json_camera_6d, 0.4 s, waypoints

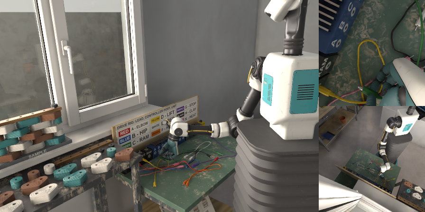R 8 298 1455, -67 73 -14, 47 57 68, 0, tips 17 36 106, 19 56 108, 7 44 63, -10 42 56, -22 41 51. Base. Camera 783, -4 -95 -30
{"arm": {"position": [0.008, 0.298, 1.455], "rotation": [-0.571, -0.389, 0.723, 0.469, 0.568, 0.676], "gripper": 0.000, "thumb": [0.017, 0.036, 0.106], "index": [0.019, 0.056, 0.108], "middle": [0.007, 0.044, 0.063], "ring": [-0.010, 0.042, 0.056], "little": [-0.022, 0.041, 0.051]}, "base": [0.000, 0.000, 0.000]}

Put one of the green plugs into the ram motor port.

{"arm": {"position": [-0.008, 0.297, 1.472], "rotation": [-0.589, -0.365, 0.721, 0.475, 0.565, 0.675], "gripper": 0.000, "thumb": [0.021, 0.058, 0.091], "index": [0.024, 0.034, 0.092], "middle": [0.007, 0.044, 0.063], "ring": [-0.010, 0.042, 0.056], "little": [-0.021, 0.041, 0.051]}, "base": [0.000, 0.000, 0.000]}
